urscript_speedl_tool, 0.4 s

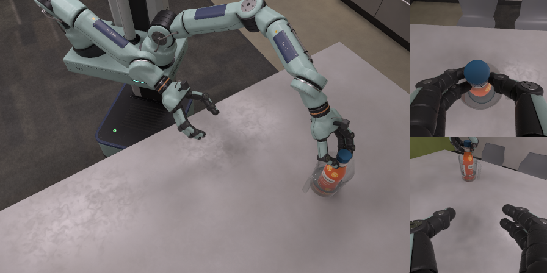R 5 888 658, 74 53 -41, -47 -1 -88, 89, tips 0 -57 177, 15 56 178, -15 55 178. L 433 891 518, 48 75 -45, -71 3 -70, 29, tips 0 27 177, 15 -26 178, -15 -25 177. Camera 1085, 0 83 56, 100 0 0

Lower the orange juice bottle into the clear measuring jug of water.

speedl(in_tool([0.000, 0.000, 0.000, 0.00, 0.00, 0.00]), a=5) # right
rq_move(104) # right
set_thumb([0.000, 0.000, 0.000]) # right
set_index([0.000, 0.000, 0.000]) # right
set_middle([0.000, 0.000, 0.000]) # right
speedl(in_tool([0.000, 0.000, 0.000, 0.00, 0.00, 0.00]), a=5) # left
rq_move(202) # left
set_thumb([0.000, 0.048, 0.015]) # left
set_index([0.000, -0.040, 0.013]) # left
set_middle([0.000, -0.030, 0.008]) # left
